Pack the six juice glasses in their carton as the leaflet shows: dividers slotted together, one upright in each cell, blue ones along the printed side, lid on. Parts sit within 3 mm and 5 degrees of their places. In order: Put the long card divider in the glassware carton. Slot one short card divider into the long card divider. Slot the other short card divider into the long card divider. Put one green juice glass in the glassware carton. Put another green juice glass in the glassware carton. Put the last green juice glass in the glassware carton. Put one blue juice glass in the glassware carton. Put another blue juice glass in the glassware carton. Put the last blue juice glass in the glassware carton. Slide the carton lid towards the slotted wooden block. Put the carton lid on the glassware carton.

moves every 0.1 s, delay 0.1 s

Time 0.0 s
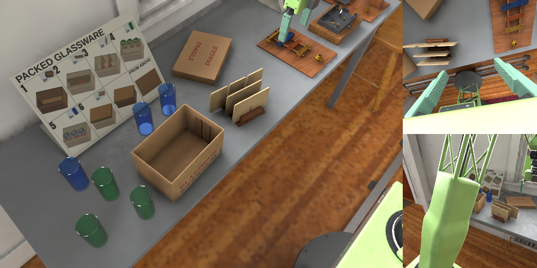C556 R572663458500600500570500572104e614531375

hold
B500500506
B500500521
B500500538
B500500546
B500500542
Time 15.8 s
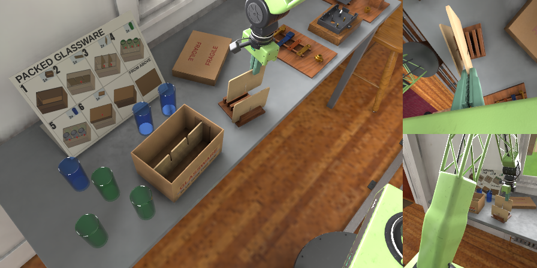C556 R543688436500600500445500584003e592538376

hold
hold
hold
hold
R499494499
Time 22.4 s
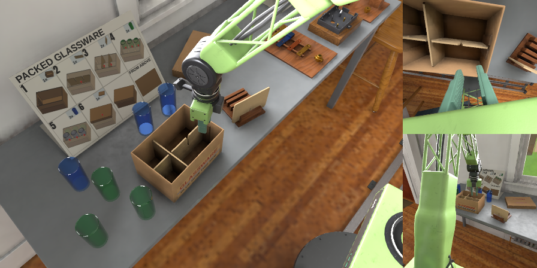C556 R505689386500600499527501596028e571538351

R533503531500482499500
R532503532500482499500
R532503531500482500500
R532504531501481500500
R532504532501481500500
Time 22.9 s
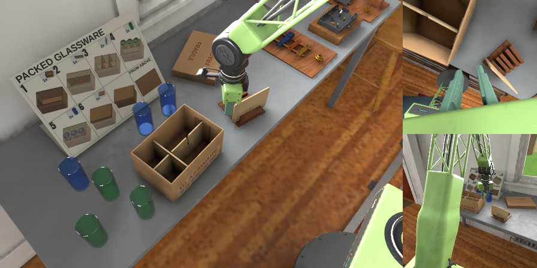C556 R522691403500600499494501600028e580537360

R532503531500482499500
R533503531500482499500
R532504531501482500500
R530503529501483500500
R526502525500486500500
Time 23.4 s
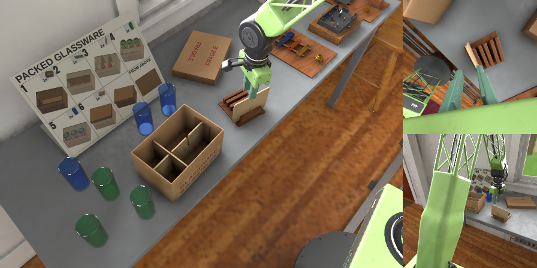C556 R540693420500600500460500592028e588537370

R518502518500490499500
R512502511500493499500
R505501505
hold
hold
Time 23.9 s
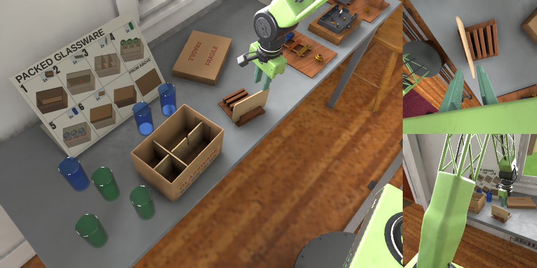C556 R549694428500600499445501584028e592538375

hold
hold
R500504500
R500509500
R499516500501500500500
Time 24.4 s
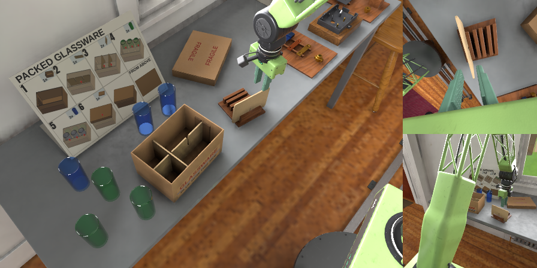C556 R548695428500600500445500584028e592538375

R499521500
R499522500
R500521500
R501514499
R500510500500500501472
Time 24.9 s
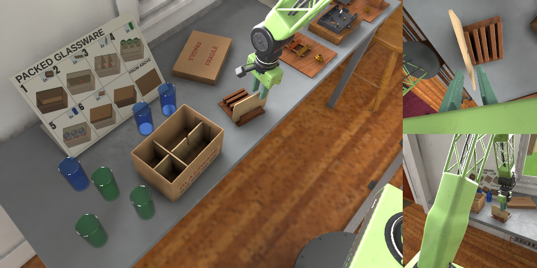C556 R548705428500600500445500584028e587543381

R500505500
R500503500
hold
hold
hold
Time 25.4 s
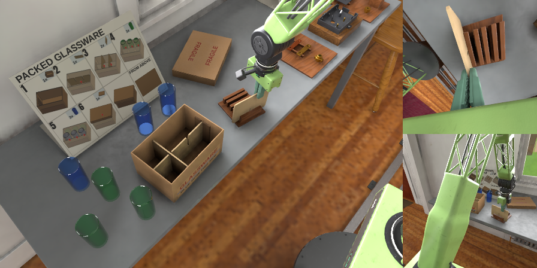C556 R548707428500600500445499584003e585544383

R500499500
R500494500
R500488500
R500477500
R500468500
R500463500
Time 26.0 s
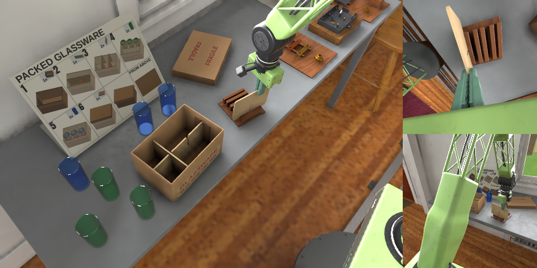C556 R548704428499600501445499584003e588541380

R500465500
R500474500
R500484500
R499493501
hold
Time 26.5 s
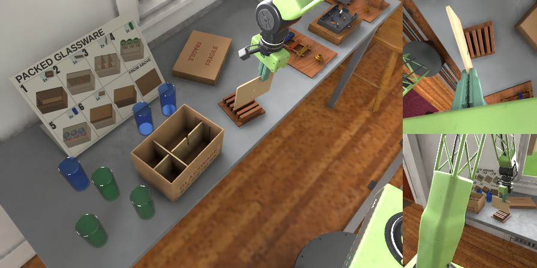C556 R548687428499600501445499584003e596535370

R500500500
hold
R500499500
R500494499500501500500
R498487498500502500500
R492478493500506500500
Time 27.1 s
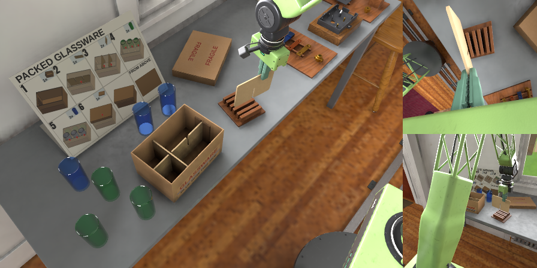C556 R548685428500600500446499584003e597534369

R485473487500510500500
R479476480500514500500
R474484476500517500500
R472492475499519500500
R472495475499519500500
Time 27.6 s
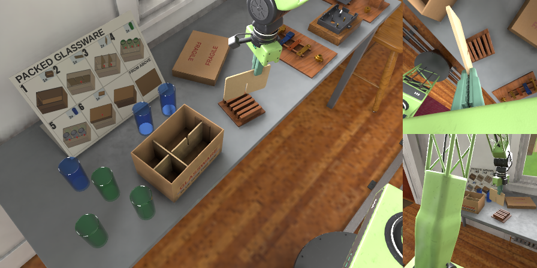C556 R541674422500600501461499592003e598530360

R472499475499519500500
R472501474500519500500
R473502475500519500500
R473502475500519501500
R472501475500519501500
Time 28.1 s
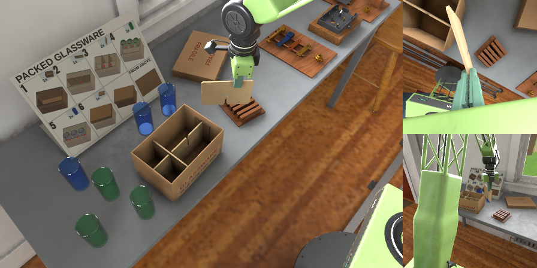C556 R524673407501600501499499600003e591531354

R472501475499519500500
R472502475499519500500
R472502475500519501500
R472501474500519501500
R473502475499519500500
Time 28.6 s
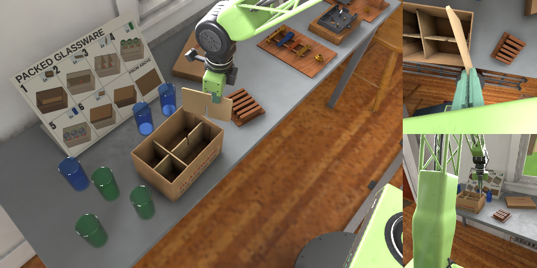C556 R509674393500600501535499594003e583533349

R475502477499518500500
R477501479500516500500
R483501484500512501500
R489501491500507501500
R496500496
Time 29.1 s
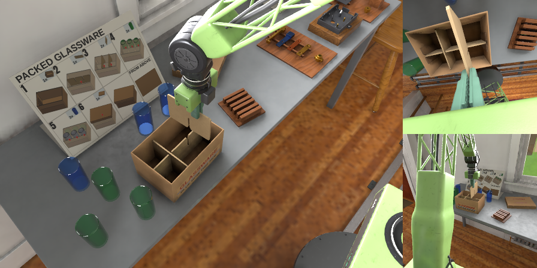C556 R497675382500600500561500579003e575535344

R499500499500501500500
hold
hold
hold
R500505500
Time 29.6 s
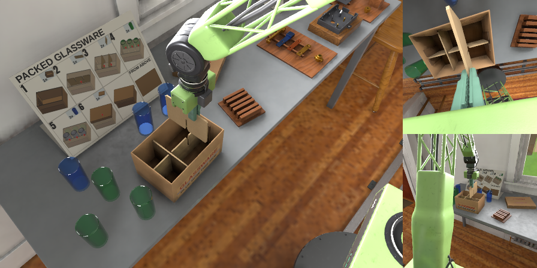C556 R496675381500600500563500577003e575535344

R500511500
R499517500
R500520500
R500522500
R500524500
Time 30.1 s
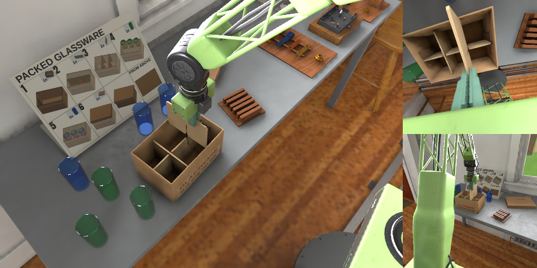C556 R496682381500600500563500577003e571537346

R500529500
R500534500
R500537501
R500535500
R500528500
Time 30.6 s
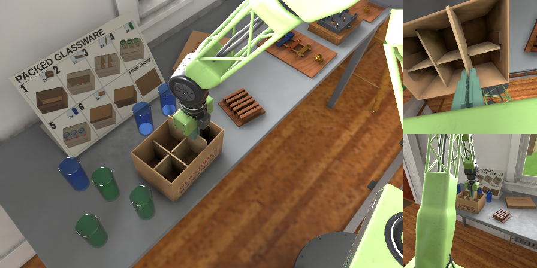C556 R496700381500600500563500577003e561544350

R500521500
R500514500
R500510500
hold
R500502500500500500516
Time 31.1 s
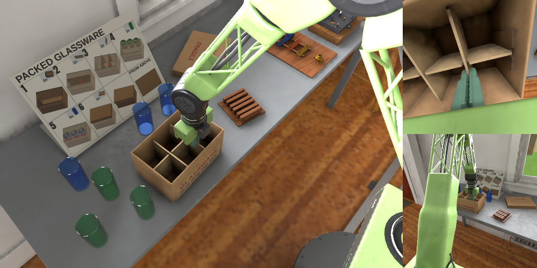C556 R496708381500600500563500577003e554549354

hold
R500501500
hold
hold
hold
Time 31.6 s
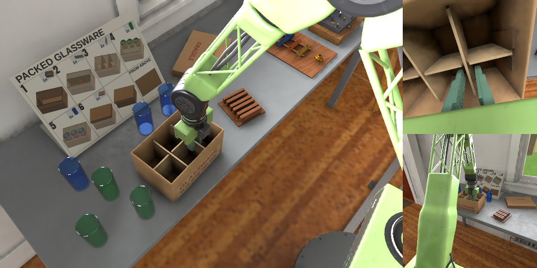C556 R496709381500600500563500577022e554549354

R500495500
R500489500
R500479500
R500471500
R500466500
R500468500
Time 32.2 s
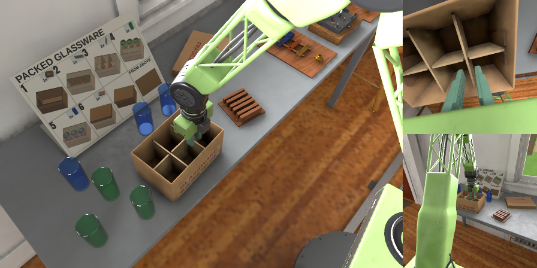C556 R496703381500600500563500577022e559545351

R500476500
R500485500
R500493500
R500498500
hold
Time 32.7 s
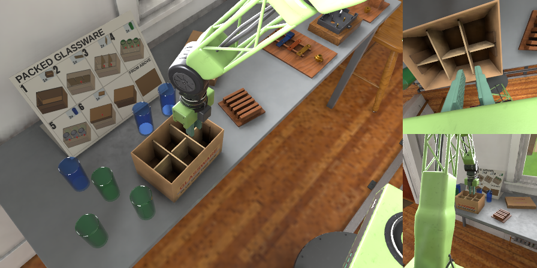C556 R496689381500600500563500577022e566540348

hold
B500500501
B500504510
B501510527
B503516545
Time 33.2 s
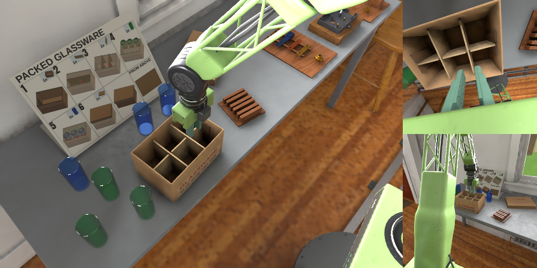C556 R495689379500600500563500578022e565540347

B504519557
B504520560
B504518554
B504514542
B503508524
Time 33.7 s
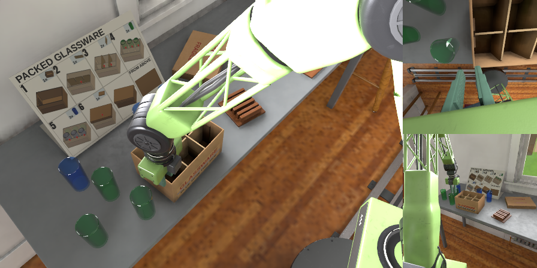C556 R476689339500600500547500589022e552540321

hold
hold
hold
hold
hold
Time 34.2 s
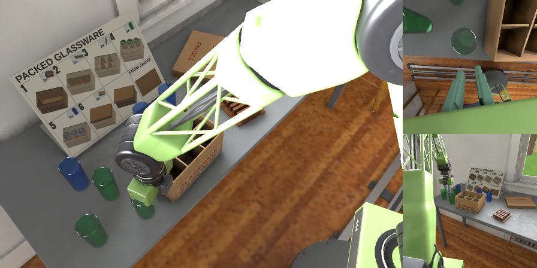C556 R473689331500600500543500590022e549540316

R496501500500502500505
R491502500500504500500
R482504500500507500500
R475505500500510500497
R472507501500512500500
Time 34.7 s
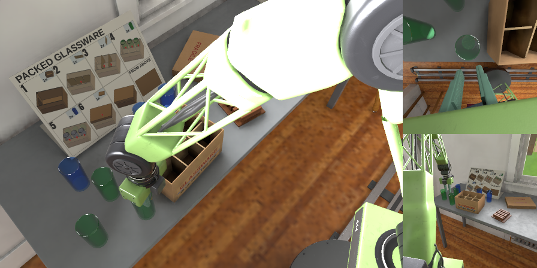C556 R468690331500600500550500587027e546542316

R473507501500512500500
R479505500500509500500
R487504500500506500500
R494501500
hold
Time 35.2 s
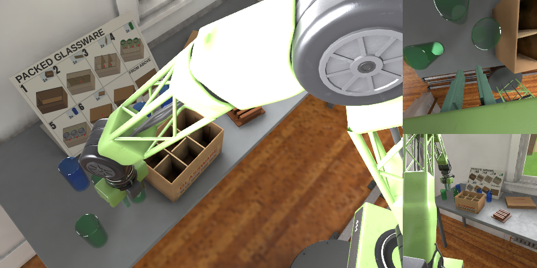C556 R457693331501600500563499578024e537548317

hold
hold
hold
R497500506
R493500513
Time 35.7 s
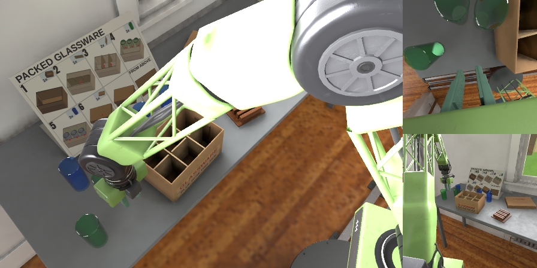C556 R457693331500600500563500577024e537548317

R488500523
R484500528
R486500525
R490500517
R495500509
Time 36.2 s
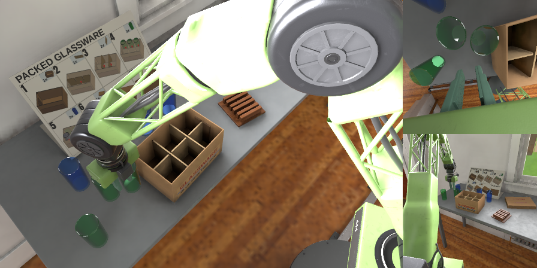C556 R450693343501600500563500577024e533551323

hold
hold
hold
hold
R498500503
R495500507
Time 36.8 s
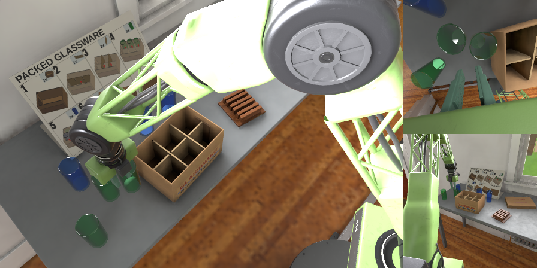C556 R449693344500600500563500577024e532552324

R492500514
R490499518
R491500516
R493500510
R497500504
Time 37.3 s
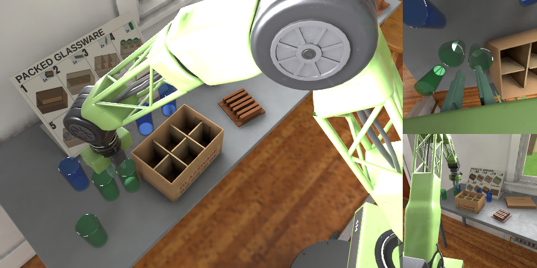C556 R446693351500600500563500577024e530555328

hold
hold
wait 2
R500506500
R500512501
R499520501500500501500
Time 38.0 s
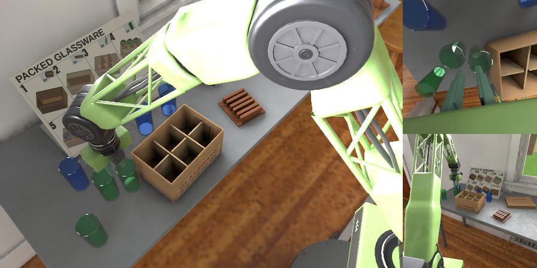C556 R445693352500600500563500577024e529556328

R500523500
R500519500
R500514500500500500477
R500515500
R500515501
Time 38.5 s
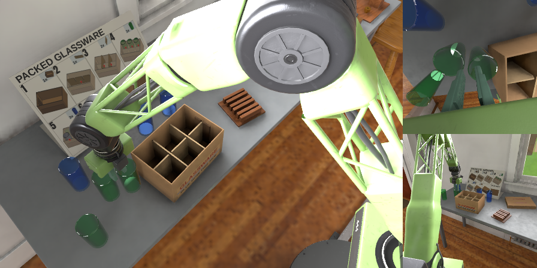C556 R445701352498600500563501577018e526558330

hold
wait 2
R500512501
R500508501
R500501501
R500487501
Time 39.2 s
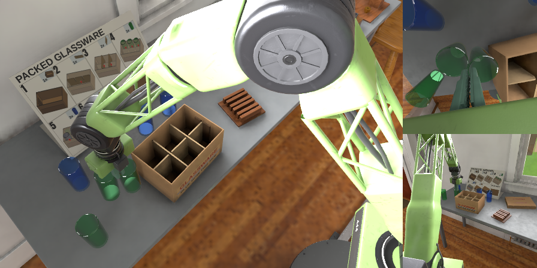C556 R445701352498600500563501577005e526558330

R500472500
R500461500
R500462500
R500473500
R500482500
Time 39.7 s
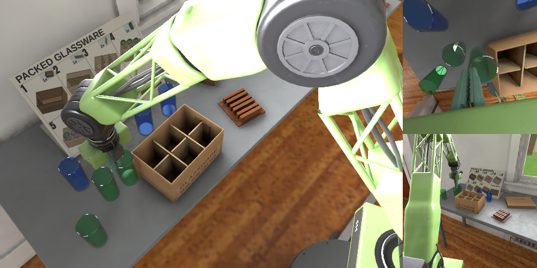C556 R445688352500600500563500577005e533553328

R499493500
R500498500
R500500500
hold
R500499500
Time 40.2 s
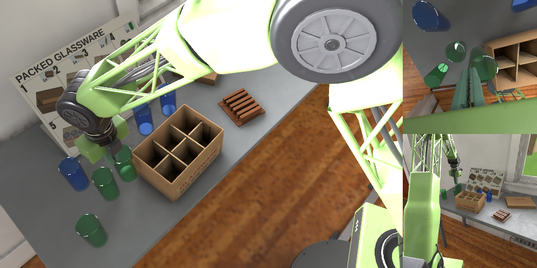C556 R445683352499600500563500577005e535551327

R500493500
R500485500
R501473501
R504465504
R513467513
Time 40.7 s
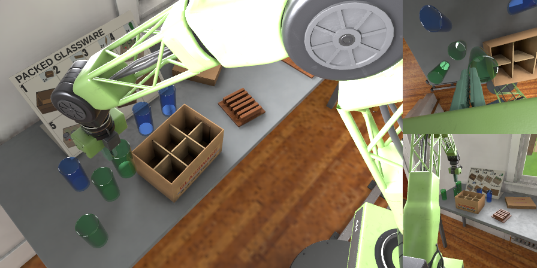C556 R445675353499600500563500577005e537549326

R521479522
R530491532
R536499537
R539502541
R539502540500500499500
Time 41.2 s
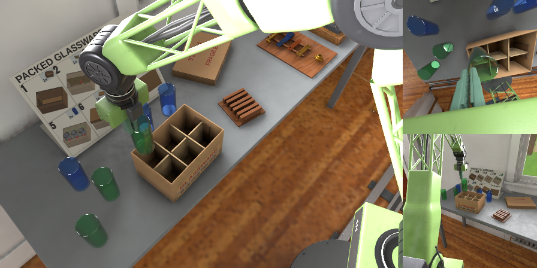C556 R457668365499600500563501577005e549542331

R539502540
R539502540
R536503538
R532503533
R523501524
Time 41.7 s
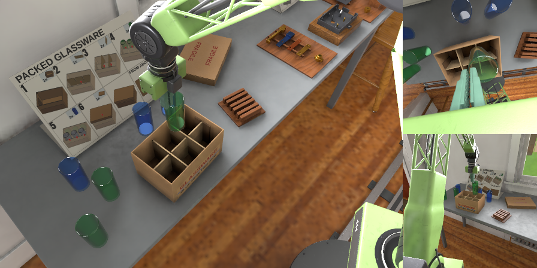C556 R478669386500600499563501577005e560539341

R515500515
R506500506
R502499502
R500499500
hold
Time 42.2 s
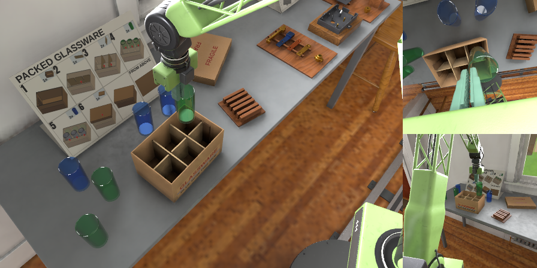C556 R485670394500600500563500577005e564538344

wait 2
R499502499
R498506499
R499516499
R500527500
R500537500
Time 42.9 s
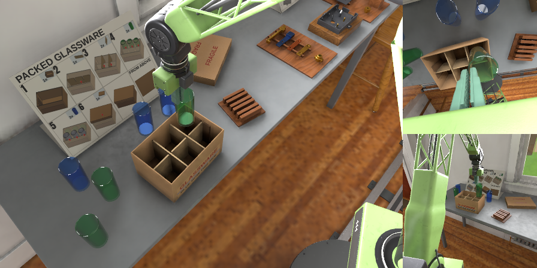C556 R485673393500600500563500577005e562539345

R500542500
R500540500
R500536500
R500527500
R500519500
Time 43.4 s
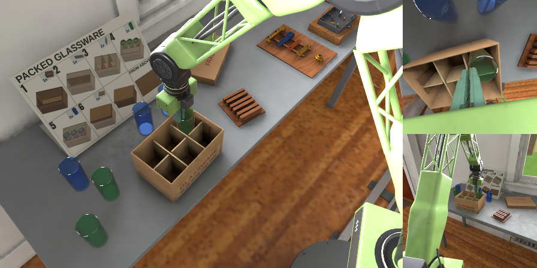C556 R484695393500600500563500577005e552547351

R500512500
R500509500
hold
R500501500500500500514
R500501500500500500506
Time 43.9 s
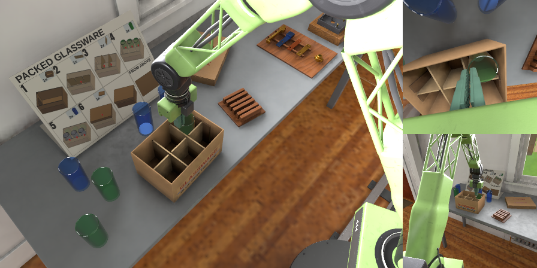C556 R485700393500600500563500577005e549549353

hold
hold
hold
hold
R500494500
R499486500
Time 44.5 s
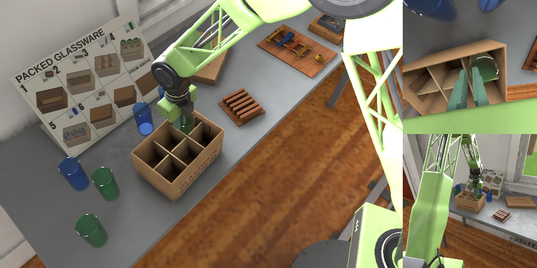C556 R485700393500600500563500577012e549550353

R496475497
R491470492500500500512
R480477483
R469489475
R461500469
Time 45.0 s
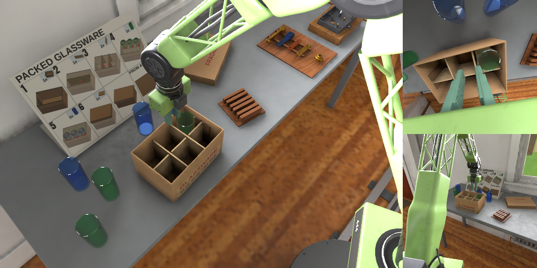C556 R480689390499600500563500577023e552545348

R459503466
R458506465
R457507465
R457506465
R458505466
